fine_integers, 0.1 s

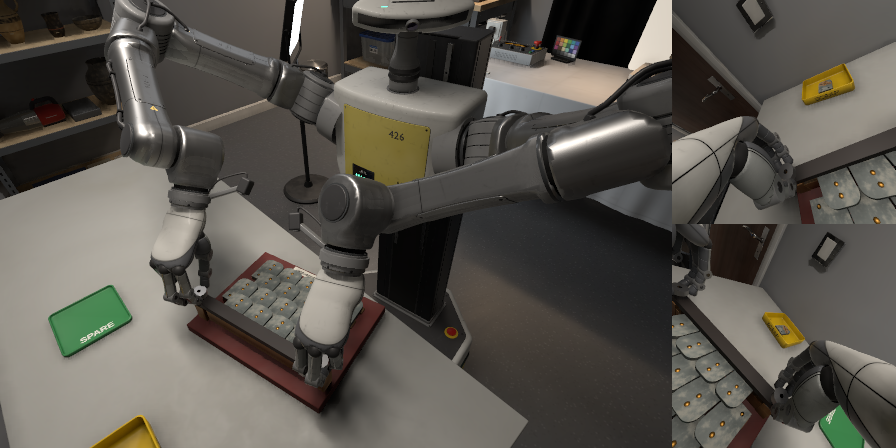R 591 -67 86, 0 0 -100, 94 34 0, 18, tips 16 34 134, 26 69 136, 6 68 135, -11 47 60. L 562 188 84, 0 -1 -100, -94 -33 0, 17, tips 16 -35 133, 26 -70 135, 7 -67 135, -11 -47 60. Base. Camera 772 408 589, -58 -50 -64, -63 78 -4
59142,-6670,8588,18035,25700,49,1775,1586,3425,13421,2592,6864,13582,634,6776,13504,-1077,4675,6026,56194,18750,8397,25635,-18109,125,1739,1603,-3484,13349,2564,-6960,13522,662,-6726,13485,-1069,-4699,6006,0,0,0

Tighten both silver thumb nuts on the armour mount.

59111,-6634,8524,21111,23126,-20,227,1588,4586,13017,2495,6178,13306,632,6330,13305,-1076,4683,6029,56161,18802,8354,23110,-21163,231,239,1504,-4493,13048,2429,-6335,13326,657,-6290,13308,-1067,-4634,6038,-4,0,-2
